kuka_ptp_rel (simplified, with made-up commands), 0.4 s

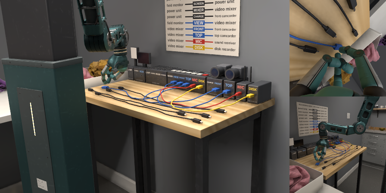R joints -23 11 88 -5 -101 -70, 411 216 35, -3 57 -82, -3 82 57, 19, tips 0 29 106, 11 6 152, -11 6 153. Torso joints 773. Base. Camera -724 -786 355, 79 55 -26, 56 -83 -5

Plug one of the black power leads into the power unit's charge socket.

PTP_REL {A1 4.09, A2 -1.01, A3 5.07, A4 0.03, A5 -4.24, A6 2.69}
GRIP(19.0)
SET_thumb({thumb_x 0.0, thumb_y -0.4, thumb_z -1.3})
